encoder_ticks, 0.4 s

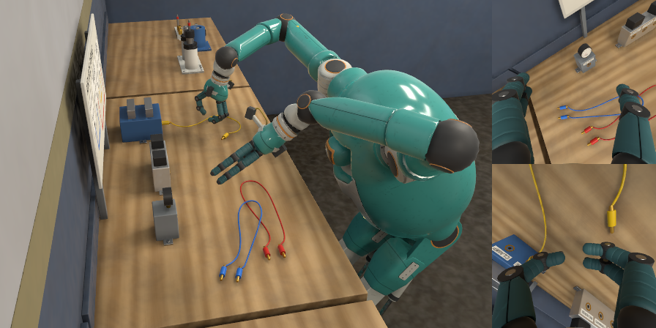R joints 108 105 -78 123 85 -77 -87, 478 -396 77, 28 -16 -95, -63 72 -30, 24, tips 0 -21 129, 12 20 130, -12 20 131. L joints 14 125 39 131 -92 50 -54, 499 204 239, 71 -22 -67, -51 -82 -26, 126, tips 0 75 145, 12 -74 147, -12 -74 147. Torso joints 369. Base. Camera 672 1213 859, -17 -84 -51, -98 20 0
3275,3247,1165,3445,3014,1168,1060,24,0,-21,129,12,20,130,-12,20,131,2203,3468,2486,3533,1006,2622,1438,126,0,75,145,12,-74,147,-12,-74,147,369,0,0,2048

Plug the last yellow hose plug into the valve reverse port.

3255,3250,1163,3406,3206,1122,827,24,0,-21,129,12,20,130,-12,21,131,2204,3468,2486,3534,1006,2623,1438,126,0,75,145,12,-74,147,-12,-74,147,369,0,0,2048
